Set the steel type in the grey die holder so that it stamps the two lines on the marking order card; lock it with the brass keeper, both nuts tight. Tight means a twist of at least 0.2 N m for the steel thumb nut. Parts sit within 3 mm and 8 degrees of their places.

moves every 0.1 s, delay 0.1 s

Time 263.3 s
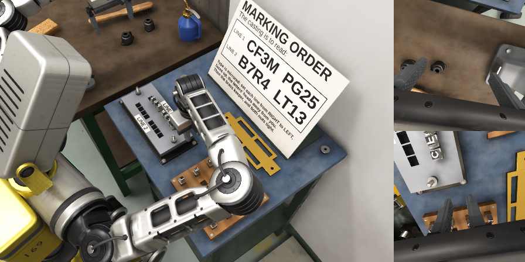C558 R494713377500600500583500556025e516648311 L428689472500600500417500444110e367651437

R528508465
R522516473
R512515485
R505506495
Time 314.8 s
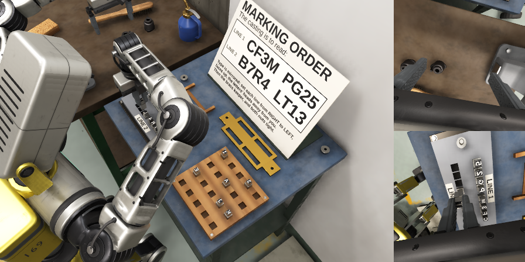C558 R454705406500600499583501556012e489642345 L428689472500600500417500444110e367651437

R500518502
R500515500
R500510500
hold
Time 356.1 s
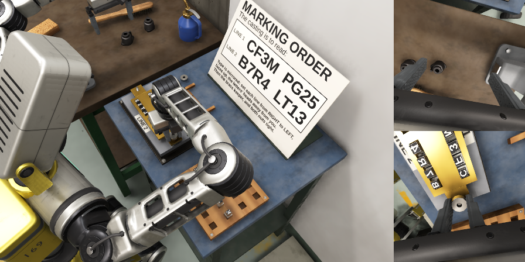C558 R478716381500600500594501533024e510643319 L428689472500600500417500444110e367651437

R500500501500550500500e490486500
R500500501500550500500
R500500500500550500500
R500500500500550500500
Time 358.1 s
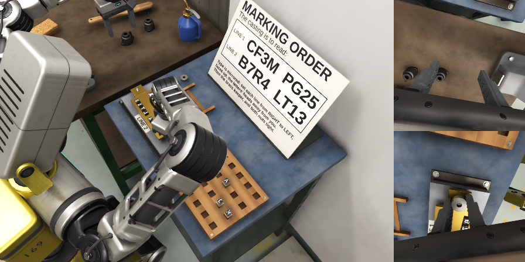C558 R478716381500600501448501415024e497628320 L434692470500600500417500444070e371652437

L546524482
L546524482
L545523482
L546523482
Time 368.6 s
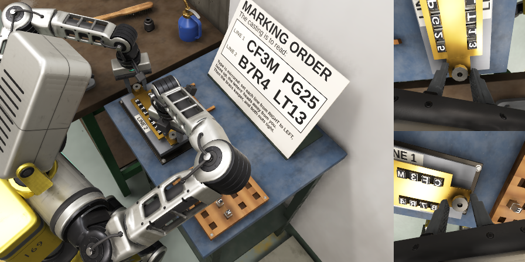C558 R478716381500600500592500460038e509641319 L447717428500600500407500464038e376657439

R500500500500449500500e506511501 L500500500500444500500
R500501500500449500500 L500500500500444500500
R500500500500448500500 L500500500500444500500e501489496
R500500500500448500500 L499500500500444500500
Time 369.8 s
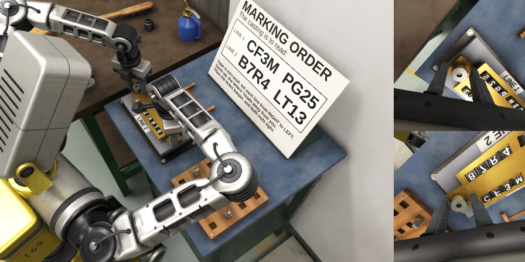C558 R478716381500600500471500596038e516655320 L446717427499600500595500468038e377646434

R500500500500449500500 L500500500500444500500
R500500500500449500500 L500500500500444500500e502493496
R500500500500448500500 L501500500500444500500e501498499
R500501500500448500500 L500501500500444500500
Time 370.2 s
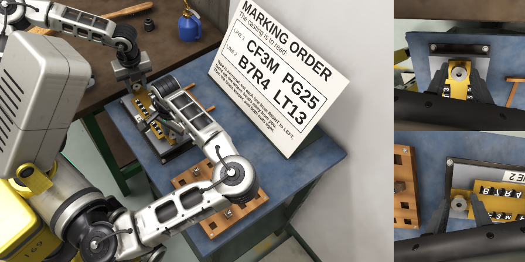C558 R478716381500600500414500550038e517658320 L447717427500600499588500548038e378642432

R500500500500452500500 L500500500500448500500
R500500500500470500500 L500499500500467500500
R500500500500488500500
hold
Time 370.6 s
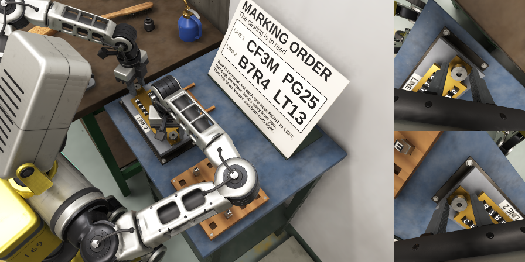C558 R478716381500600500400500499038e518661321 L447717427500600500547500588038e378640431

R500500500500500500462 L500500500500500500462
hold
hold
hold
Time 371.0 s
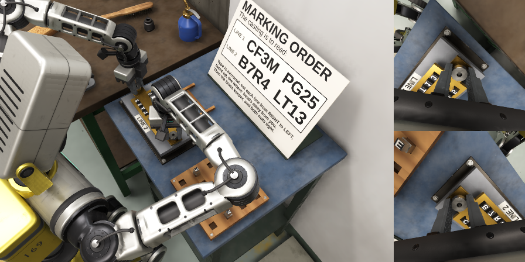C558 R478716381500600500400500496025e518661321 L447717427500600500545500589026e378639430

R500500500500504500500 L500500500500504500500
R500500500500523500500e498494500 L500500500500523500500
R500500500500544500500 L500500500500544500500
R500500500500554500500 L500500500500555500500
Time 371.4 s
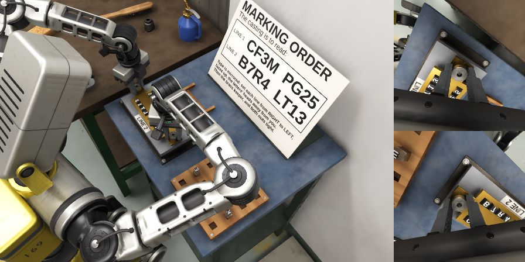C558 R478716381500600500400500510025e517660320 L447717427500600499557500582026e378640431

R500500500500555500500e497491500 L500500500500557500500
R499500500500556500500 L500500501500557500500
R499500500500556500500 L500500501500557500500e499509505
R499500500500556500500 L500500501500557500500
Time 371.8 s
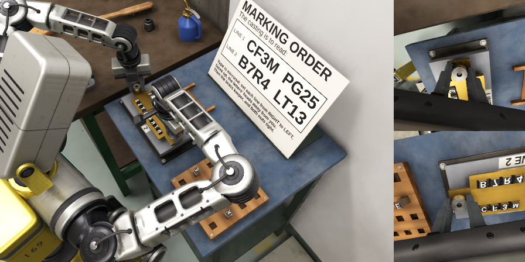C558 R478716381501600500446500584025e516657320 L447717427500600499600501505026e377646434

R499500500500556500500e496489499 L500500501500557500500
R499500500500556500500 L501500501500557500500
R499500500500556501500 L501500501500557500500
R499500500500556501500e496490499 L501500501500556500500e500506503
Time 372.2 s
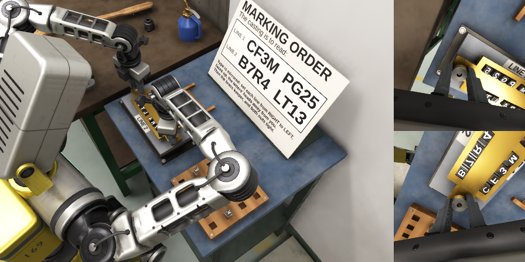C558 R478716381501600499525500597025e515653320 L446717427499600500571501429026e376650436

R499500501500555500500 L501500501500556500500
R499500501500555500500 L501500501500557500500
R499500500500556500500e494488499 L501500501500557499500
R500500500500556500500 L499500500500557500500
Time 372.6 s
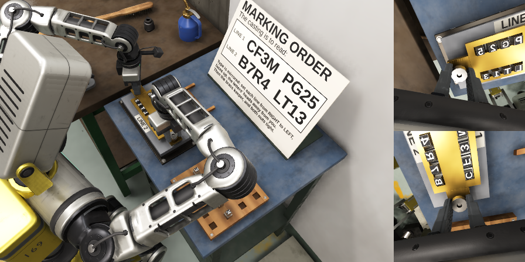C558 R478716381500600500587501549024e513649320 L447717427499600500496500400025e376653438

R499500500500556500500 L499500501500557500500e498505502
R499500500500556500500 L500500501500557500500
R499500500500556500500e492486499 L500500501500557500500
R499500500500556500500 L500500501500557500500
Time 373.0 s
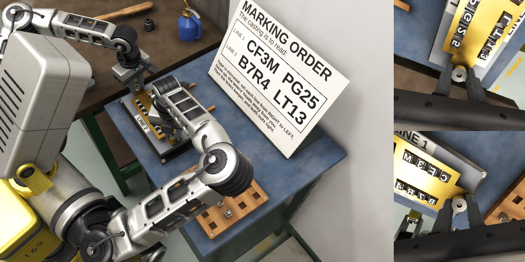C558 R478716381500600500595500469024e510644319 L447717427500600501423500436024e376656439

R499500500500556500500 L500499502500557500500
R499500500500556500500e489484500 L500499502500557500500e499505502
R499499500500555500500 L500499502500557500500
R499499500500555500500 L501499502500557500500
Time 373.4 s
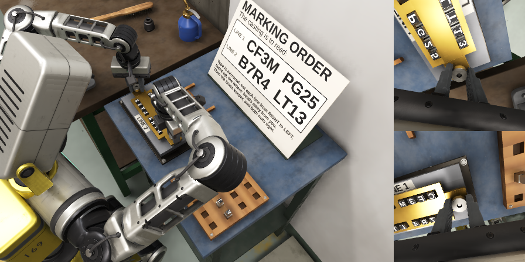C558 R478716381500600500542500409024e506638319 L447717427500600500401500514024e375660440

R499499500500556500500 L501499502500557500500e500504501
R499499500500556500500 L501499502500556500500
R499499500500556500500 L501499501500556499500
R499499501500556500500e479482503 L501499501500557499500
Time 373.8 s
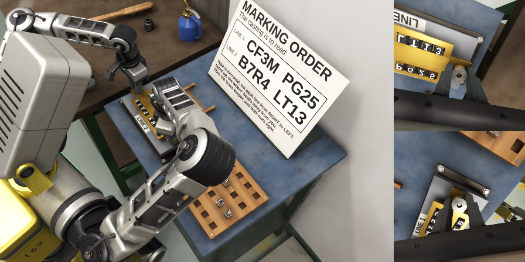C558 R478717381500600501463500407024e501631319 L447717427500600500443500582024e375662441

R499499501500552500500 L502499501500554500500
R499499501500533500500 L502499501500534500500
L502499500500513499500
R500499501500502500500
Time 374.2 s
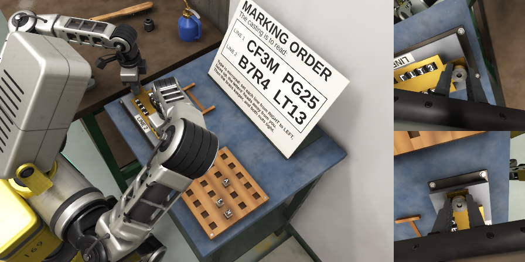C558 R478717381500600500418500443024e494625320 L446717427500600500500500600024e376665441

hold
L500500500500500500500
hold
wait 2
R500499501500499500515 L500500500500500500515
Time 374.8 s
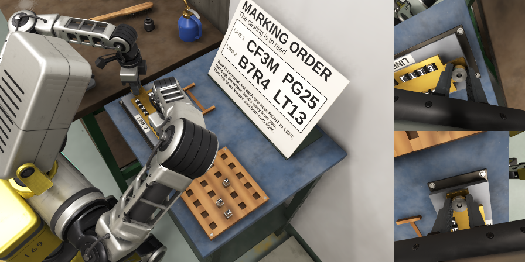C558 R478717381500600500417500445024e493625321 L446717427500600500502500600024e376665441

R500499501500499500514 L500500500500500500514
R500500500500500500500
hold
R500500499500498500500 L500500500500498500500
R500500500500481500500 L501500500500481499500
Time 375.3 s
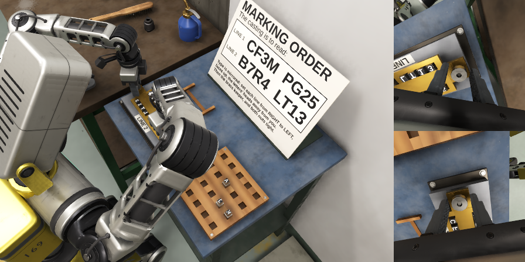C558 R478716381500600500417500445038e493625321 L446717427500600500502500600038e376665441

R500500500500460500500 L502499500500459499500
R500500500500447500500 L502499500500446500500
R500500500500444500500 L501500500500443500500e501492498
R500500500500444500500 L500500500500443500500
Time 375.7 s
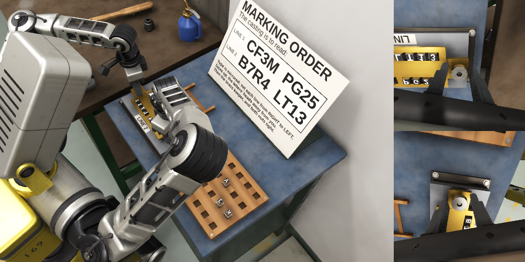C558 R478716381500600500453500412038e499629320 L447717427501600500455500589038e376664441

R500500500500444500500 L499500500500443500500
R500500500500444500500 L500500500500443500500
R500500500500444500500 L500500500500444500500
R500500500501444500500e510513499 L500500500500444499500e499492498
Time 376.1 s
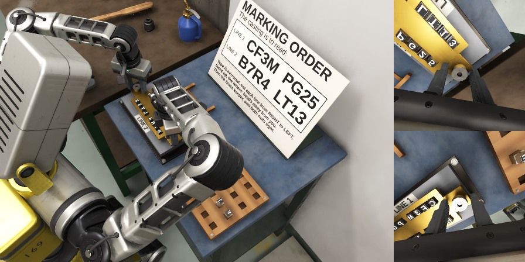C558 R478716381500600500532500405038e506637319 L447717427500600501403500526038e376661440

R500500500501444500500 L500500501500443499500
R499500499500443500500 L499499500500443500500
R500500500500443500500 L500500500500443500500
R500500500500444500500e506512501 L500500500500443500500e501492497
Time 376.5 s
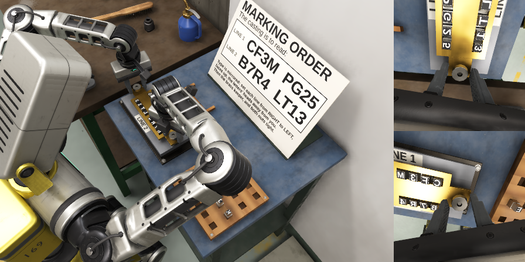C558 R478716381499600500592501460038e510643319 L447717428500600501415501447038e376659440

R500500500500444500500 L500500500500443500500
R500500500500444500500 L500500500500443500500
R500501500500444500500e505511502 L500500500500443500500
R500501500500444500500 L500500500500444500500
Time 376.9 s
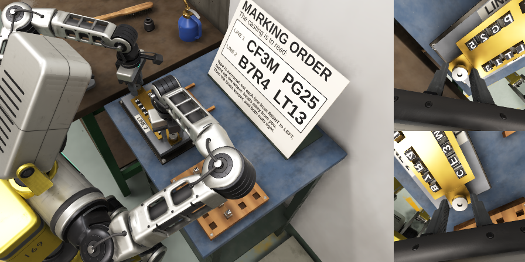C558 R478716381499600500595501530038e513648319 L447717428499600501473501404038e376656439

R500500500500444500500 L500499500500444500500e500491497
R500500500500444500500 L500500500500443500500
R500500500500444500500 L500500500500443500500
R500500500500443500500e503508501 L500501500500443500500e500490496
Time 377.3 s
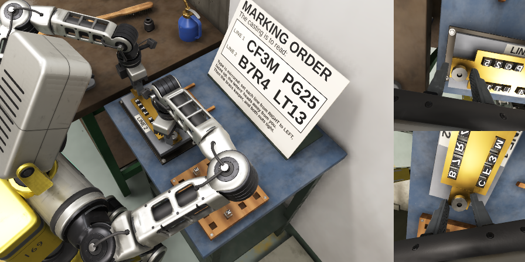C558 R478716381500600500533500594038e515653320 L447717428499600500561501421038e376653437

R500500500500443500500 L500500500500443500500
R500500500500444500500 L500499499500443500500
R500501500500444500500 L500500500500444500500
R500500501500444500500e501506501 L500500500500444500500e501489494
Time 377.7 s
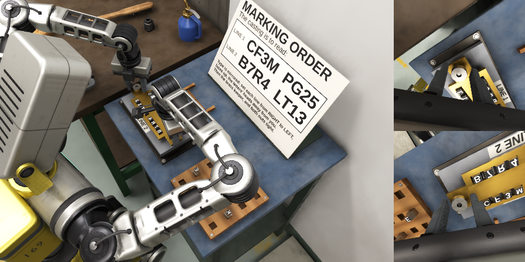C558 R478716381500600500453500588038e516657320 L447717427500600499600500492038e376649436

R500500500500444500500 L500500500500443500500
R500499500500444500500 L500500499500443500500
R500500500500445500500 L500500500500445500500
R500500500500462499500 L500500500500462500500
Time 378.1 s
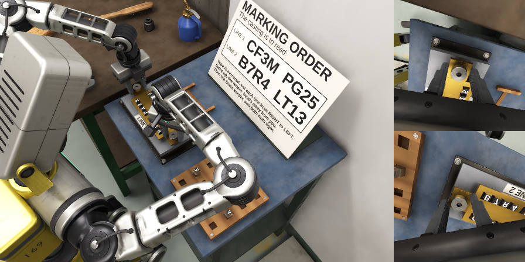C558 R478716381500600500407500536038e517660320 L447717427500600499580500560038e377645433

R500500500500484499500 L500500500500484500500
hold
R500500500500500500462 L500500500500500500462
hold
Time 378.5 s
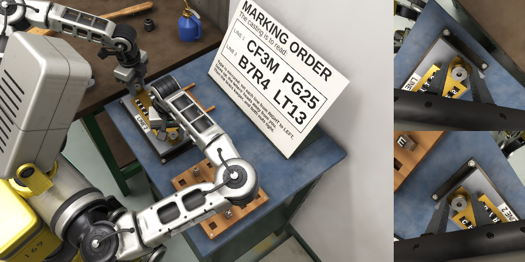C558 R478716381501600500400501492038e518662321 L447717427501600500546500589038e377643432

hold
hold
R500500500500502500500 L500500501500502500500
R500500500500519500500e499494499 L500499501500519500500
